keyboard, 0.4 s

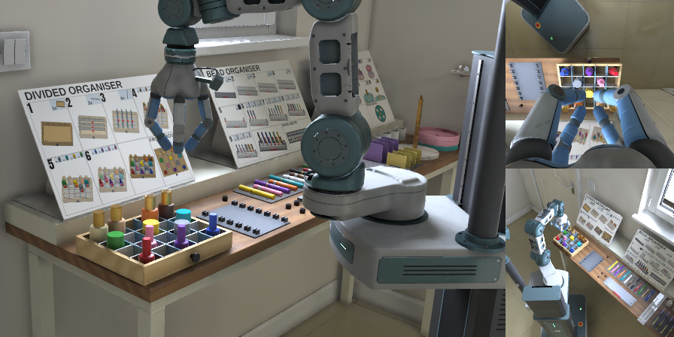R -131 333 1273, 0 100 0, -99 0 -11, 25, tips 0 -22 157, 22 0 157, 0 22 158, -22 0 157. Base. Camera 589, 1 29 96, 100 -5 0

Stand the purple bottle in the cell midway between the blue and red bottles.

> a28 r69 w25
